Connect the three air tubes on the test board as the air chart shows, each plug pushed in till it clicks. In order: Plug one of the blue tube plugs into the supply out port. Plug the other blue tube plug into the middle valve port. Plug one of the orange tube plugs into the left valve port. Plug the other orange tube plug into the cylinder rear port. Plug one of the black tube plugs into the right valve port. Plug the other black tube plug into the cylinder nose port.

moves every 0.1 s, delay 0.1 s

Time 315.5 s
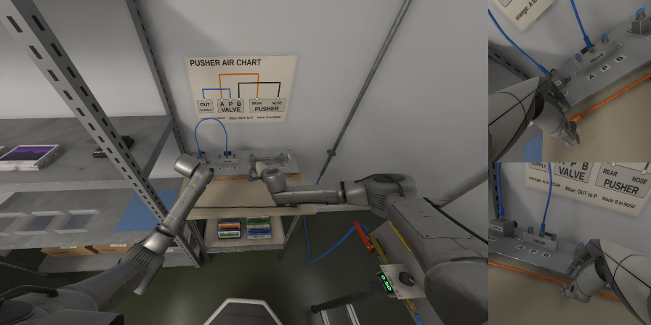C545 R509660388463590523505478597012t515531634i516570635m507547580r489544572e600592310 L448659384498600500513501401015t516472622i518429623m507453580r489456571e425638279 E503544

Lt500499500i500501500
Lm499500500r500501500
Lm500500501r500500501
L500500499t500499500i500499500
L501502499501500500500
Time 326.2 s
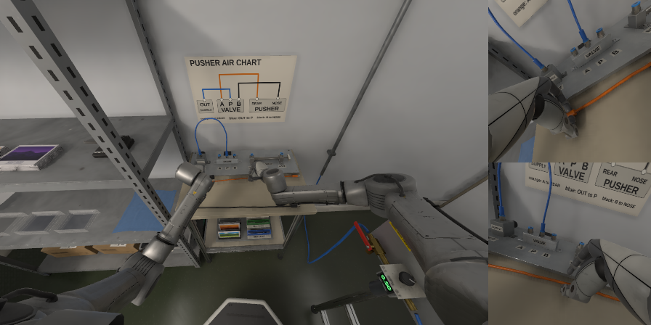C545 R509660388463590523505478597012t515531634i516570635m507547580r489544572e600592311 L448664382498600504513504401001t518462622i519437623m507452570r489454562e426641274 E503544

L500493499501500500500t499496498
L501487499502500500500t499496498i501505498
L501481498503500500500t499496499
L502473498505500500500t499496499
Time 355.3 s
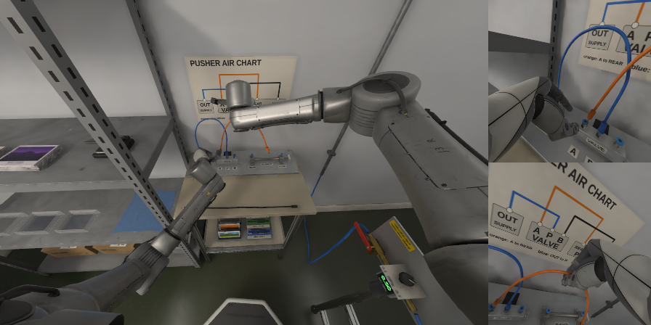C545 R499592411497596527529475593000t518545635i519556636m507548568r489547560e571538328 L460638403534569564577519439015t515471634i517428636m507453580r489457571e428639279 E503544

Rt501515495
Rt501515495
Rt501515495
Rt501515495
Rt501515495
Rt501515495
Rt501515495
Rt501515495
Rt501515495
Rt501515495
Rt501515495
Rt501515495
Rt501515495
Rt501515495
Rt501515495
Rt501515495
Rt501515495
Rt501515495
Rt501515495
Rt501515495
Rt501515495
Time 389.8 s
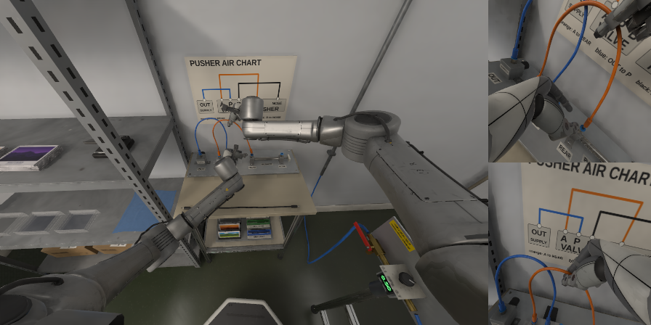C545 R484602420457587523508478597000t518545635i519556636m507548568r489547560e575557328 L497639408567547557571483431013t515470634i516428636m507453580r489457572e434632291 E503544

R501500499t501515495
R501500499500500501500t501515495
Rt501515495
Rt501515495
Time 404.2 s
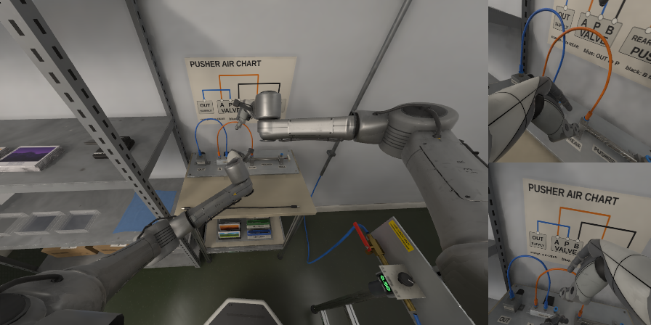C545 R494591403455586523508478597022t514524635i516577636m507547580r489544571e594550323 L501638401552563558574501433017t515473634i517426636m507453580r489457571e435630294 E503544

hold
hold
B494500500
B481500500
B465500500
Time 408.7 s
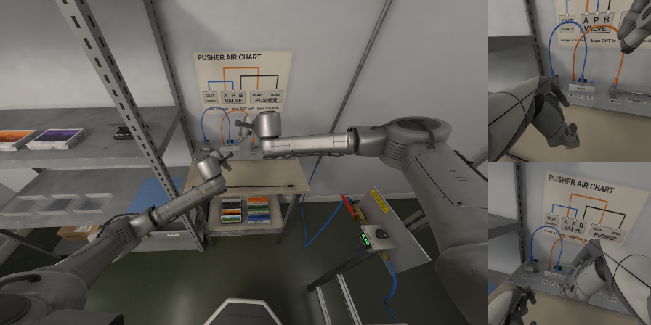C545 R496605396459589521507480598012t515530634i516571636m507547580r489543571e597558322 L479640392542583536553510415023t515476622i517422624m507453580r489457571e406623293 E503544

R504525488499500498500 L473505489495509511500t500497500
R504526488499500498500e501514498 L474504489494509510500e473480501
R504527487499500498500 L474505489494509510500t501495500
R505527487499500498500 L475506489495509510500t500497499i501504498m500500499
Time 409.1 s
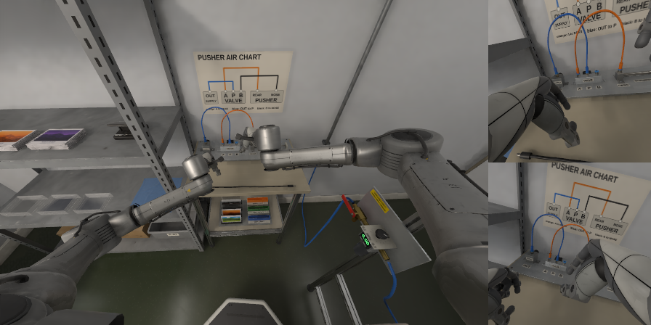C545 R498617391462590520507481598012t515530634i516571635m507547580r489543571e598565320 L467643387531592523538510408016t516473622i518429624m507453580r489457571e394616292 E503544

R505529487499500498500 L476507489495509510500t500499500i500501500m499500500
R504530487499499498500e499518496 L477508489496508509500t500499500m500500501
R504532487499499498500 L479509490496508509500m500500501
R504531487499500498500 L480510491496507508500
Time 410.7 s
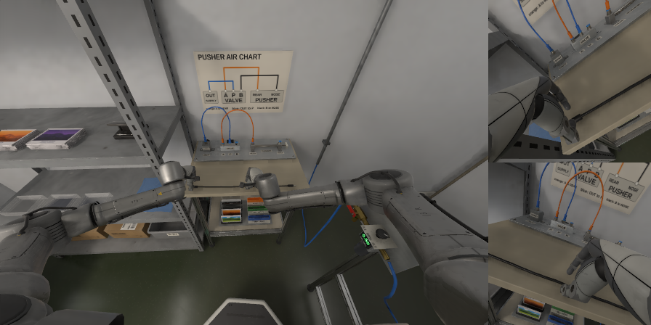C545 R504661375471594516504485599012t515530634i516571635m507547580r489543571e598591312 L439659375498600500503501400012t516469622i518429624m507453580r489457571e375601287 E503544

L501499499
hold
hold
R501499499
hold
R502499499
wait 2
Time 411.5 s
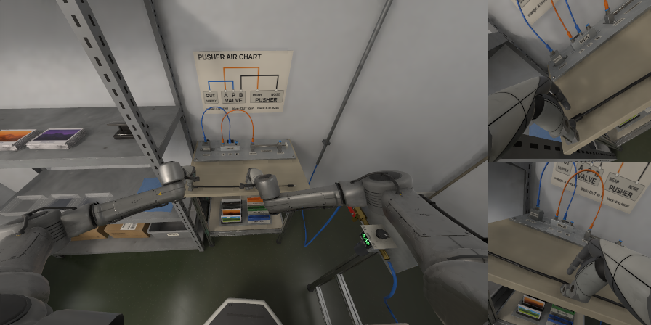C545 R504661375471594516505485599012t515530634i516571635m507547580r489543571e598591312 L438659375498600501503501400012t516469622i518429624m507453580r489457571e375601287 E503544

hold
L501501499
L502503498
L502505498
L501506498
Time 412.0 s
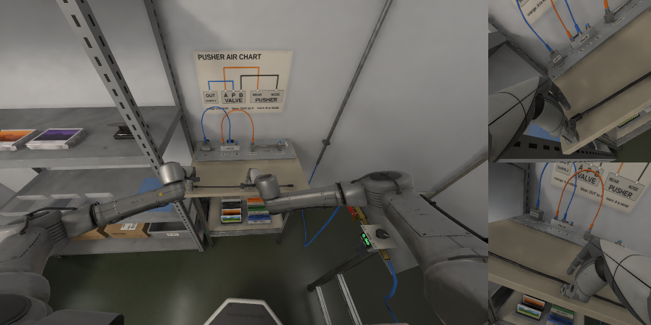C545 R504661375471594516505485599012t515530634i516571635m507547580r489543571e598591312 L439660375498600501503501400012t516469622i518429624m507453580r489457571e375602287 E503544

L501506498
L501505498
L501504499
L501504499
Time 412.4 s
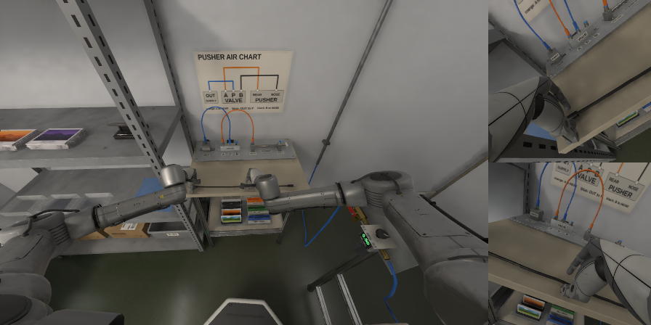C545 R504661375471594516505485599012t515530634i516571635m507547580r489543571e598591312 L439663375498600500503501400012t516469622i518429624m507453580r489457571e376603286 E503544

hold
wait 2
L501499499
L501500499
hold
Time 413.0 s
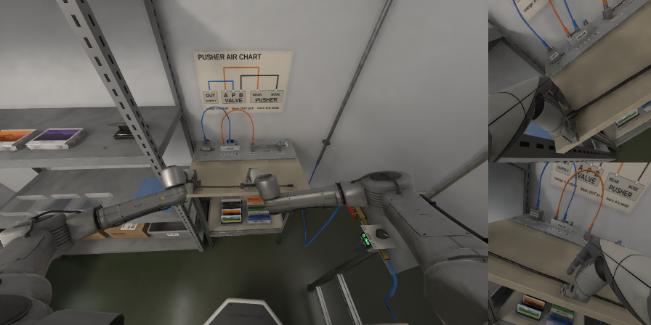C545 R504661375471594516505485599012t515530634i516571635m507547580r489543571e598591312 L439664375498600501503501400012t516469622i518429624m507453580r489457571e377604286 E503544

L501500499
L501501499
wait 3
L501500498499501500500t500497500i500503500
Lt501495500i501505500
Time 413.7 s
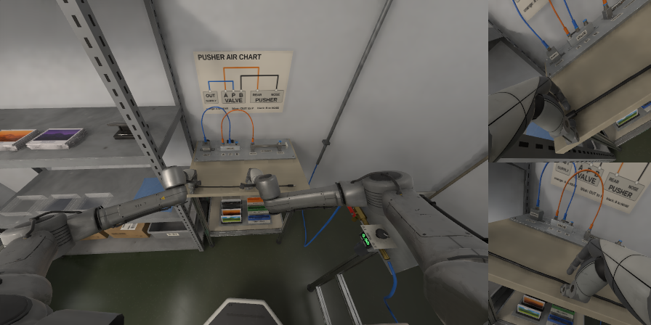C545 R504661375471594516505485599012t515530634i516571635m507547580r489543571e598591312 L439665375498600501503501400011t516469622i518430624m507453580r489457571e377604286 E503544

hold
Lt501495500i501505500
L500500499t501495500i500504500
Lt501495500i500504500
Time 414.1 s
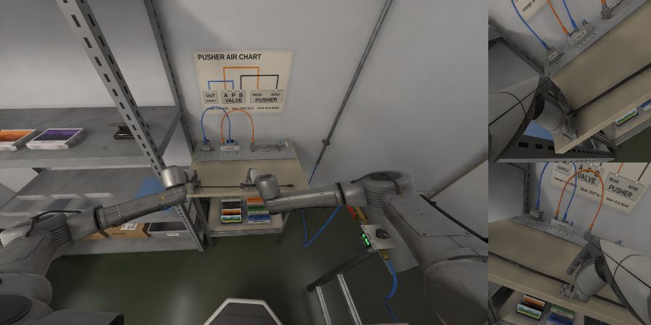C545 R504661375471594516505485599012t515530634i516571635m507547580r489543571e598591312 L439665375498600500502500400004t517464622i519435623m507453580r489457571e377604286 E503544

Lt500499500i499500500
Lt500497499i500503499m500500498r500500498
Lt500497498m500500496r500500497
Lt500496499i500504499r500500497
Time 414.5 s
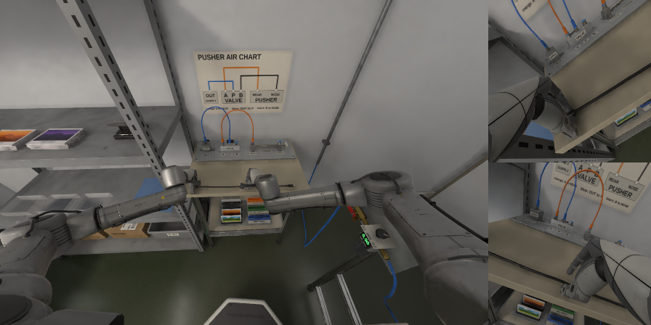C545 R504661375471594516505485599012t515530634i516571635m507547580r489543571e598591312 L439665375498600500502500400001t518462623i519436623m507453580r489457571e376604286 E503544

Lt500496499m500500497r500500497
Lt500496499m500500497r500500497
Lt500496499m500500497r500499497
hold
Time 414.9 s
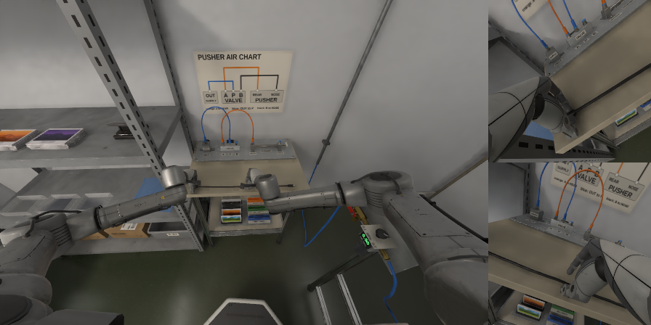C545 R504661375471594516505485599012t515530634i516571635m507547580r489543571e598591312 L439665375498600500502500400001t518462622i519437623m507453575r489457567e377604286 E503544

Lt500496499i501503499m500499497r500499498
L501498499
L501497499
L501494499501500501500
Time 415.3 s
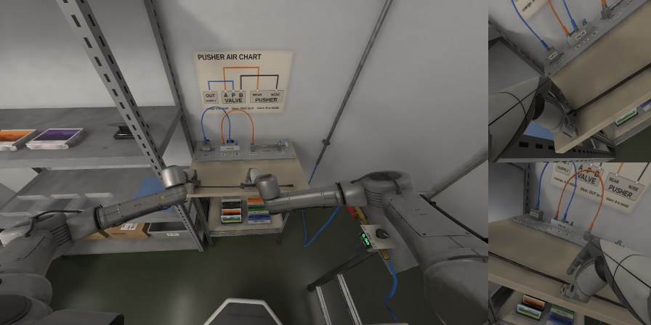C545 R504661375471594516505485599012t515530634i516571635m507547580r489543571e598591312 L439664375498600500502500400001t518461622i519437623m507452572r489456564e377604286 E503544

L500490499
L501485498502500500500
L502479498503500500500
L503471499505500500500
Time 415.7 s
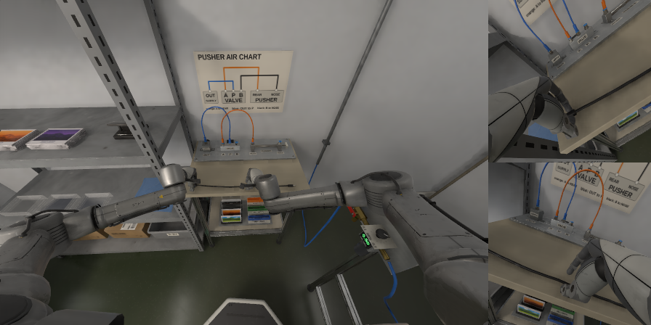C545 R504661375471594516505485599012t515530634i516571635m507547580r489543571e598591312 L439660374498600502502502400001t518461622i519437623m507452571r489456564e376603286 E503544

L505462499507500500500
L507454498509500500500e494489502
L510449498511500500500
L513447498512500500500
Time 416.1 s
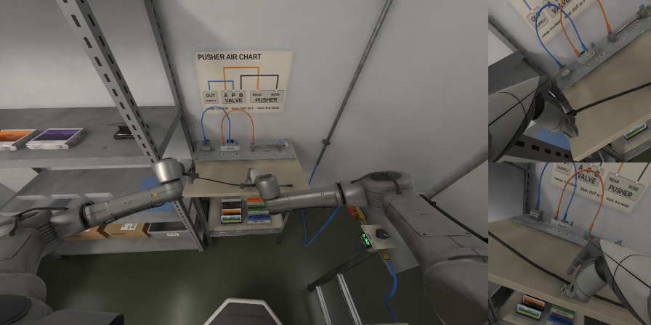C545 R504661375471594516505485599012t515530634i516571635m507547580r489543571e598591312 L441643374498599514502514401001t518461622i519437624m507452571r489456564e373599285 E503544

L516447497513500500500e500493507
L519446497514500500500
L522446497515500501500t500497499i500503499r500499500
L524448498515500501500t500497499e512500516
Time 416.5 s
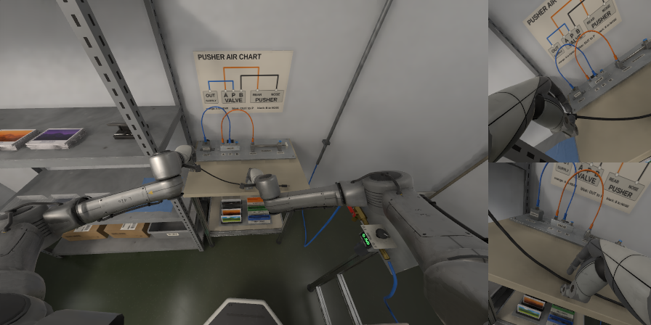C545 R504661375471594516505485599012t515530634i516571635m507547580r489543571e598591312 L448621374498594533502533406000t518460622i519438623m507452571r489455564e372596287 E503544

L525451498515500500500t500498499i500502499
L520463498512500500500t500498500i500502500
L494510499496500500500t500499501i500500502m500501509r500502508e497499497
Lt500498501i500502502
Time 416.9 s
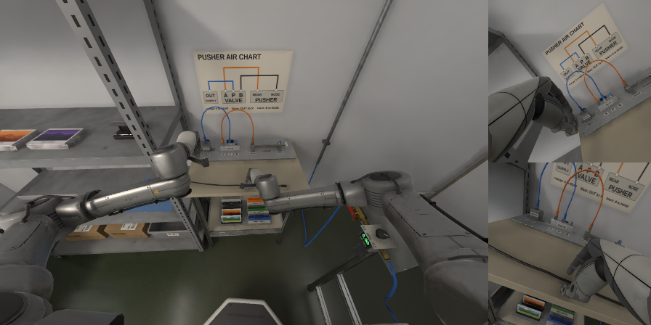C545 R504661375471594516505485599012t515530634i516571635m507547580r489543571e598591312 L456604374498587549502549413000t519457621i519441622m507452571r489455564e377597293 E503544

Lt500497501i500503501
L500499499t500499500i500501499
Lt501496498i501505497m500500498r500500498
Lt501495498m500500496r500500497
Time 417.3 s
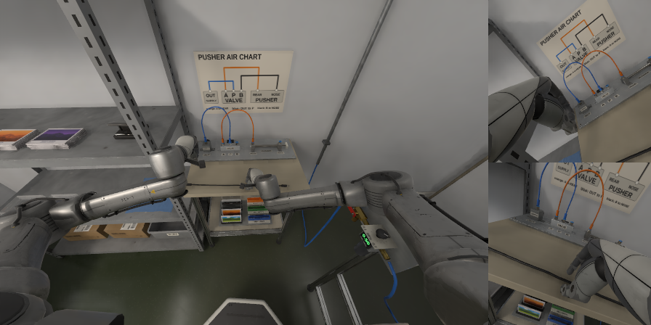C545 R504661375471594516505485599012t515530634i516571635m507547580r489543571e598591312 L452610374498591542502542409000t519455622i519441624m507453580r489457572e375596291 E503544

Lr500500497
L501499499t500496499i500503499r500500498
Lt499502503i498495506
Lt496519512i497475513m500500501
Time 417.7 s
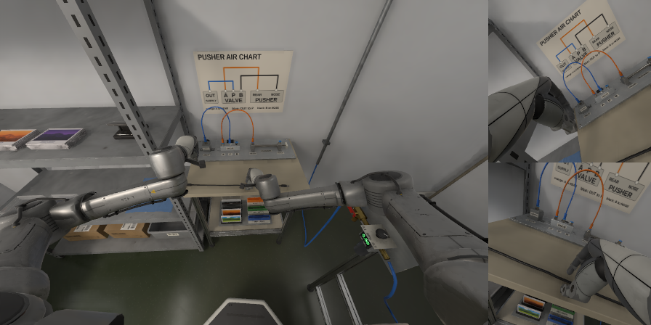C545 R504661375471594516505485599012t515530634i516571635m507547580r489543571e598591312 L452610374498591542502542409000t519455622i519442624m507453576r489457568e375596291 E503544

Lt492541513i495456511m500500502r500500502
Lt492544508i498459505r500500503
Lt494534500i500475499m500500503r500500503
Lt497518497i501487497
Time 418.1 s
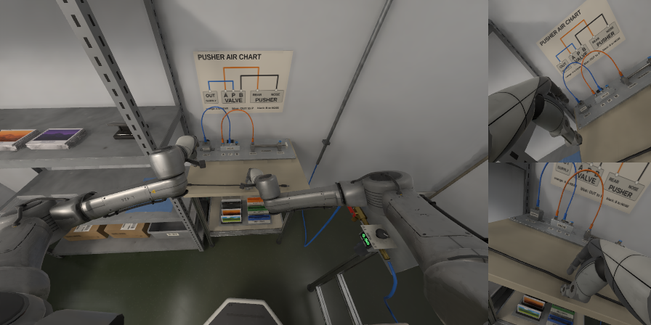C545 R504661375471594516505485599012t515530634i516571635m507547580r489543571e598591312 L452610374498591542502542409055t511496636i515396636m507453578r489457570e375596291 E503544

Lt499510497i501494498
hold
L500500499500500501500t500498500i500501500
L498504500499500503500t501493501i500503500
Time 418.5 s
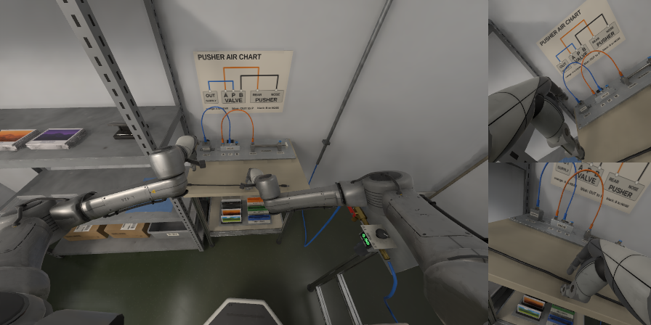C545 R504661375471594516505485599012t515530634i516571635m507547580r489543571e598591312 L452610374497591542502542409070t509509633i516392636m507453580r489457571e375596291 E503544

L496508500497499505500t502490501i500505500
R501499500500499500500 L495511501496499507500t502489501i500505499
R502499500 L495514501495499509500t502489500
R502499500499499500500 L494517502494498511500t502489500i500501498
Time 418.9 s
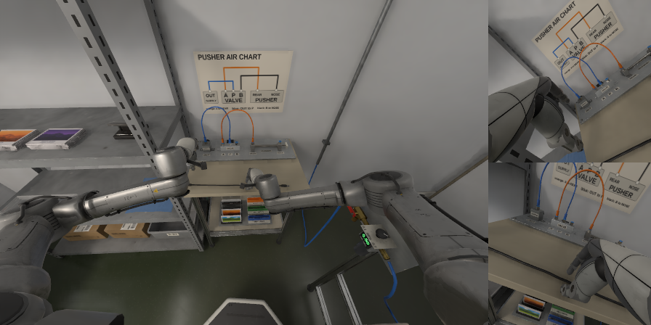C545 R505661375471594516504485599012t515530634i516571635m507547580r489543571e598591312 L450614375490592538500538408054t511497634i516402637m507453580r489457571e376596292 E503544

R502500499499498500500 L492520502493498512500t502490500i500503499
R502500500499498500500 L491521502492498512500t502491500i500507500e508496512
R502499500499498500500 L490524501492498513500t502490500i500510500
R501499500 L490525502492498513500t502491500i500511500
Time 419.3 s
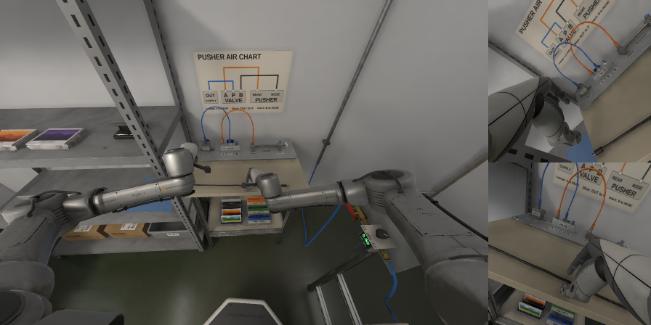C545 R505662375471595513501486599012t515530634i516571635m507547580r489543571e599590312 L446624376473592528497528404039t513485634i516407636m507453580r489457571e378595296 E503544

R501499500499498499500 L490526502491498513500t501492500i500510500
R502500500499498499500 L490526502492498513500t501493500i500510500
R503499500499498500500 L490526502492498513500t501494500i500510500
R502500500499498500500 L490526502493498512500t501494500e513502510
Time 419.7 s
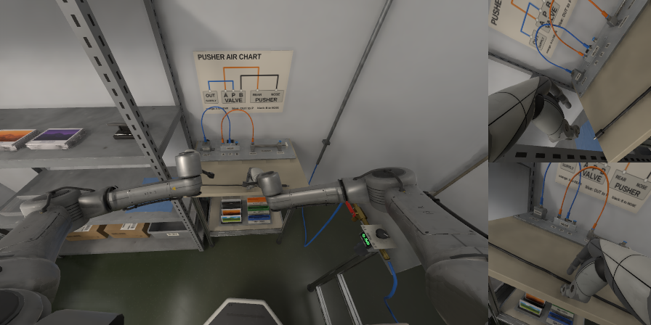C545 R505662375471595511499488599012t515530634i516571635m507547580r489543571e599589313 L441636377455588516495515401022t514475634i516420636m507453580r489457571e382596299 E503544

R502499500499497500500 L492524501494498511500t500498500i500507500
R502500500 L492523501495499509500i500502500
R502500500499498500500 L493523500495499507500t500497499i500507498m500500499r500500499
R501500500499498500500 L494521500496499506500t500499500i500502499m499500500r500500501
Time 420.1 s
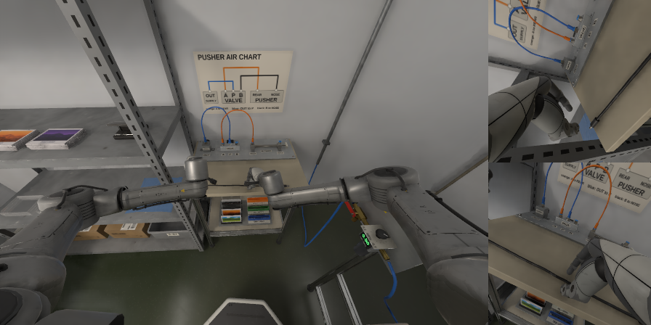C545 R506662376471595509495489599012t515530634i516571635m507547580r489543571e600588312 L437647378442581507496505400015t515472634i516427636m507453580r489457571e387598302 E503544

R502499501499498499500 L495519500498499504500t500498499i500504499r500499500
R502499501499498499500 L496517499499500503500t500496499i501504499m500500498r500500498
R502499500499498500500 L496516499499500502500t500496499m500500496r500500497
R502500499499498500500 L498513499499500502500t500498500i500503500r500500497
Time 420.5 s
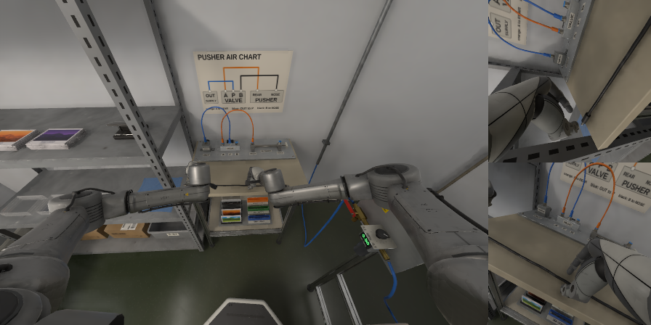C545 R507663376472596506492491599012t515530634i516571635m507547580r489543571e600586313 L435655378437578503497501400009t516468633i517433634m507453578r489456570e390601302 E503544

R502500500499498500500 L498511499m500500497r500500497e504502503
L499509499500500501500t499504501i499494501m500500499r500500499
R501500500499499500500 L498508499t499503501i499495501m500500502r500500504
L500507499499500500500m500499504
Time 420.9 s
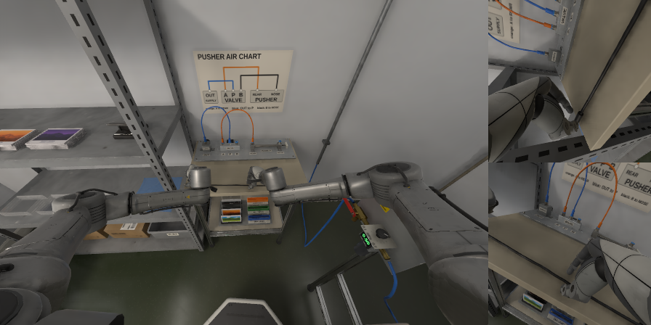C545 R507662376471596505490492599012t515530634i516571635m507547580r489543571e600585313 L433660378435576502497500400010t515468634i517432635m507453575r489456567e391602303 E503544

R501499499500499500500 L500505499m500500502r500500503
R501499499500499500500 L500503499m500500502
R501499499500499500500 L500502499m500500502
R501499499 L500501499
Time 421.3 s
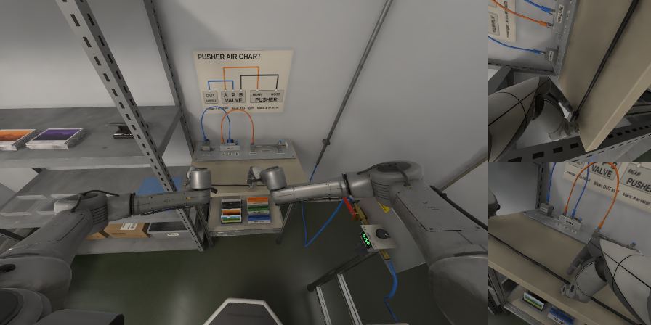C545 R507663377471596504489493599012t515530634i516571635m507547580r489543571e600584314 L433662378435576501497499400013t515470634i516429635m507453578r489456571e391603302 E503544

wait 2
Lt500499500
Lt500496500i500504500
Lt501495500i501505500
Lt501495500i501505500
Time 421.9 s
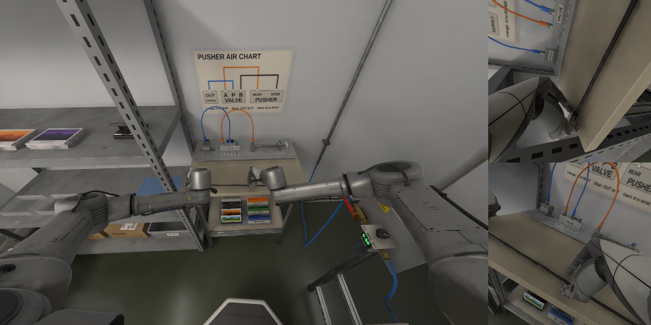C545 R507663377471596504488493599012t515530634i516571635m507547580r489543571e601584314 L433662378435576501497500400010t516468634i516430636m507453580r489456571e392603302 E503544

Lt501496500i501506500
Lt501496500i501506500
Lt501496500i501506500
Lt501496500i501507499
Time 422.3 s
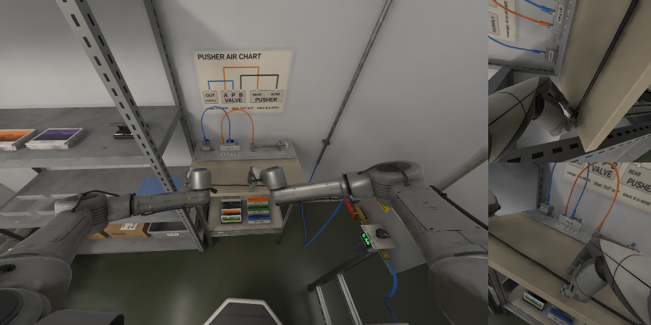C545 R507663377471596504488493599012t515530634i516571635m507547580r489543571e601584314 L433662378435576502497500400002t516463634i517435636m507453580r489456571e391603302 E503544

Lt500499500i500505499
Lt501486495i502516494m500500498r500500498
Lt503474489i505526488m500500496r500500497
Lt504468485i507532483r500500497
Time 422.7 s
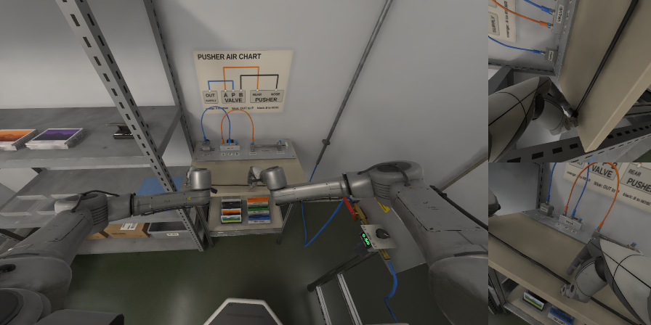C545 R507663377471596504488493599012t515530634i516571635m507547580r489543571e601584314 L433662378435576502497500400000t517461634i517438636m507453579r489456570e392603302 E503544

Lt503470486i506531484m500500497r500500497
Lt503469486i506531484m500500497r500500497
Lt503469486m500500497r500500497
Lt503469486m500500497r500500497
Lt503469486m500500497r500499497
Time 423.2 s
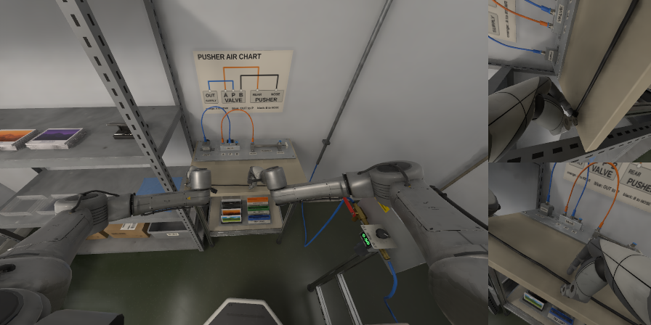C545 R507663377471596504488493599012t515530634i516571635m507547580r489543571e601584314 L433662378435576501497500400000t517460634i518439636m507453574r489456566e391603302 E503544

Lt503469485m500500497r500499497
Lt503469485m500500497r500499497
Lt503470486m500500497r500499498
L501499498t503475489i505527487m500499497
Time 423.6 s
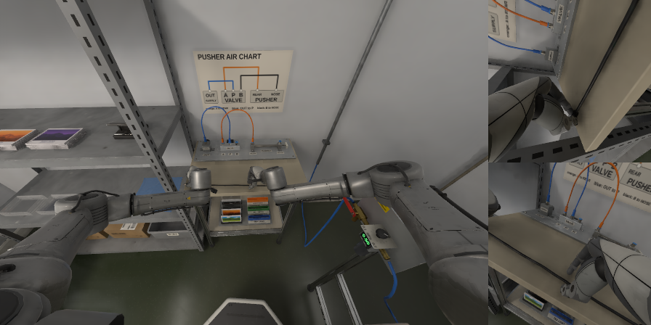C545 R507663377471596504488493599012t515530634i516571635m507547580r489543571e601584314 L433662378435576501497500400000t517460634i518439636m507452570r489455561e392603302 E503544

L502497499501500500500t502478491i504524490r500498499
L506494499t502480492i504521491
L510493499t501488496i503514495
L515491499t500493498i498509497
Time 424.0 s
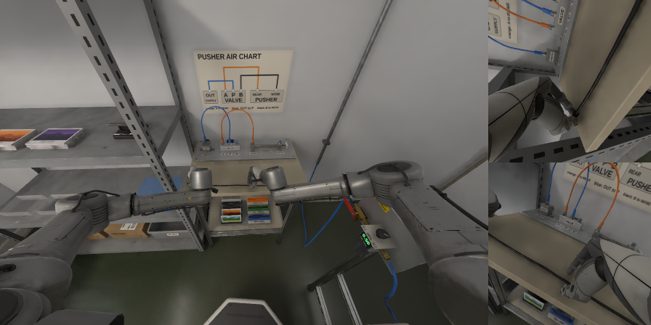C545 R507663377472596504488493599012t515530634i516571635m507547580r489543571e601584314 L435661378435576502497500400000t517460634i524439636m507451567r489453560e392603302 E503544

L517488499501500501500
L518483499502500501500
L518479499502500500500i501508497m500500501r500501501
L517473498503500500500e508493510
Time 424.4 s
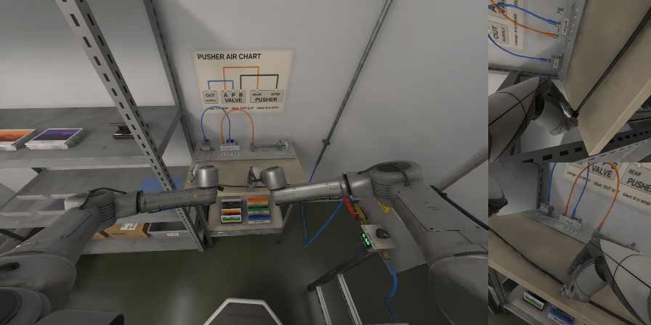C545 R507663377471596504488493599012t515530634i516571635m507547580r489543571e601584314 L441656378435576504497502400000t517461634i517438636m507452567r489453560e395604305 E503544

L515466498503500500500
L514461498504500500500m500500501
L514459498504500500500t502490497i502510497
L513459498504500500500t502489496i502512496e507487512
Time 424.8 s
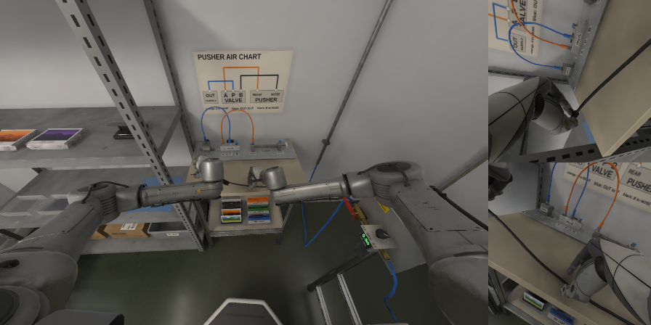C545 R507663377471596504488493599012t515530634i516571635m507547580r489543571e601584314 L448642377435576508497508400000t517461634i517438636m507452569r489454561e397601308 E503544

L511461498503499500500t502487496i502513496m500500499r500500499
L509465499503499501500t502486495i502515495
L508472499503500501500t502484495i503516494
L505481499t502485495
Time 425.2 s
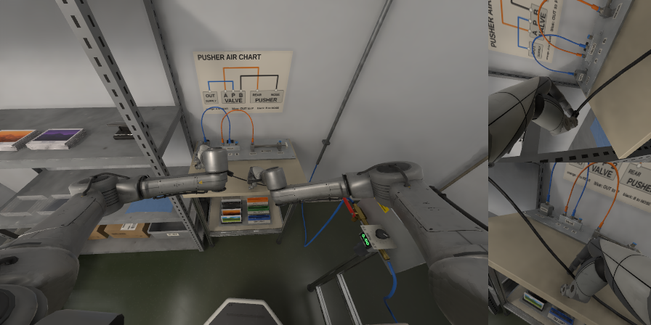C545 R507663377471596504488493599012t515530634i516571635m507547580r489543571e600585314 L452627377435575511497513401000t517461634i517439636m507452568r489454560e399596312 E503544

Lt502490497i502510496r500499500
Lt501493498i500507498
Lm500500501r500500501
L500499499
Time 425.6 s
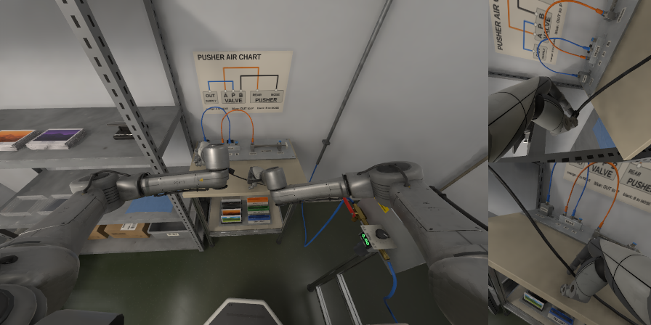C545 R507663376471596504488493599012t515530634i516571635m507547580r489543571e600585314 L453624377435575512497513401000t517461634i517438636m507452568r489453560e400595314 E503544

hold
Rt500504500i500496500
R500501499t501505500
Ri501495500
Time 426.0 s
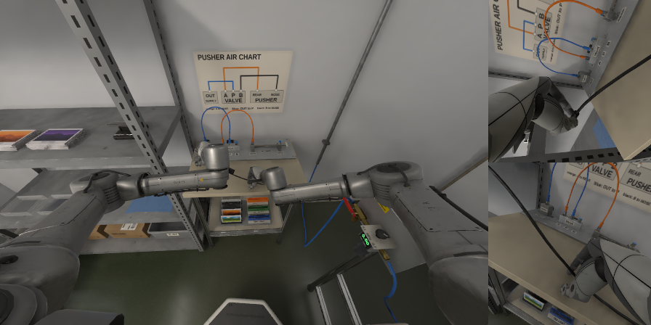C545 R507663377471596504488493599010t516532634i516569635m507547580r489543571e600585314 L453624377435575512497513401000t517461634i517438636m507452569r489454561e400595314 E503544

Rt501504500i501495500
Rt501503500i501495500
Rt500503500i500495500
Rt500504500i500495500
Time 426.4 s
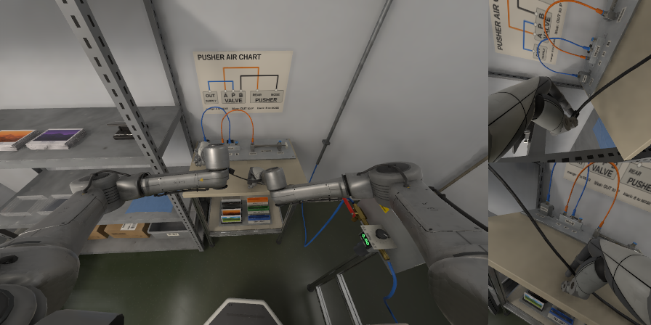C545 R507664377471596504488493599002t516537634i517563636m507547580r489543571e600585313 L453624377435575512497513401000t517461634i517438636m507452569r489454561e400595314 E503544

Ri500495500
Rt501504500i501495500
Rt501504500i501495499
Rt501504500i501495499
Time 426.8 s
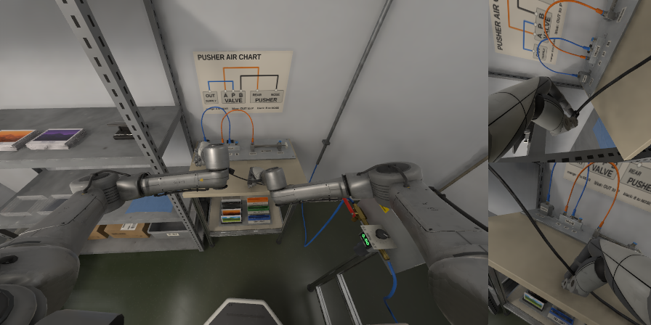C545 R507664377471596504488493599000t517541634i518557636m507547580r489543571e600585313 L453624377435575512497513401000t517461634i517438636m507452569r489454561e400595314 E503544

Rt501504500i501495499
Rt501505500
Rt501505500
Rt501507500
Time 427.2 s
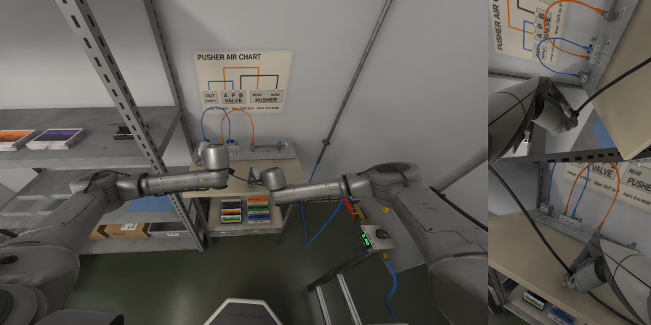C545 R507664377471596504488493599000t517543635i519556636m507547580r489543571e600585313 L453624377435575512497513401000t517461634i517438636m507452569r489454561e400595314 E503544

R499499499t501506498i500496499
Rt501511496i501491497m500500498r500500498
R500499499t502515494i502486495m500500496r500500497
Rt502515495i503485495r500500497
